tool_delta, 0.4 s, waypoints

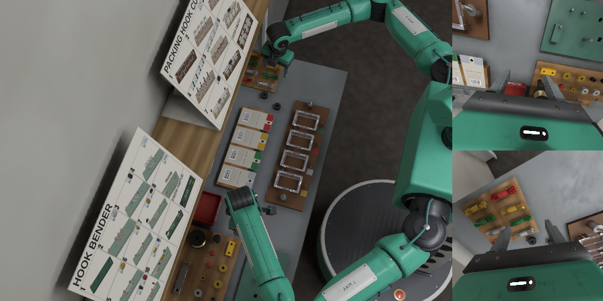R 115 1691 1099, 0 100 0, 85 0 -52, 74. L -20 1636 492, 0 100 0, -30 0 -95, 74. Base. Camera 1755, -4 91 41, 100 4 0

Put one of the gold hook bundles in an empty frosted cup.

R532466521500500482500 L500500500 B500500500
